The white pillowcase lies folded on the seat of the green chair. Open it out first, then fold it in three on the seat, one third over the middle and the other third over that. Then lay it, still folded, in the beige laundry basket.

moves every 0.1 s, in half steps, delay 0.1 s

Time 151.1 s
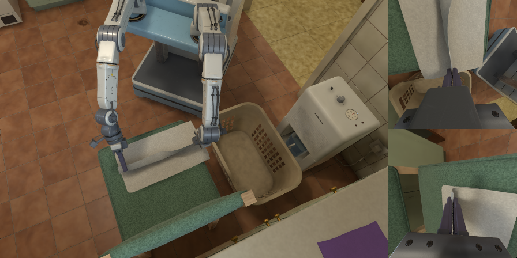C564 R439768326519580443474560576002e430682427 L516768361487596526460471587002e522661401

R503526490498500498500 L512526482519500509500
R502528488 L513528480521500509500
R504528487 L513528478521500509500
R502528488 L513528480521500509500
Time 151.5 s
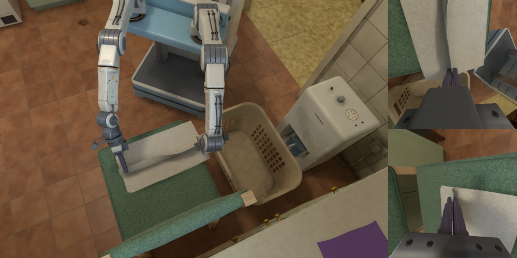C564 R440772325520579443474561575002e430686426 L517772358484592535462461584002e524670397

R503520490498502500500
R501512494
hold
hold
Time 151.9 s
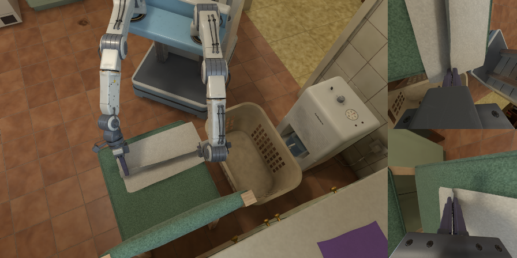C564 R440775323519579442475561575002e431691426 L519774356480589542463454580002e527684394

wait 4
L500500500
hold
hold
R503496496489498495516
R505494491481498492500 L502502500
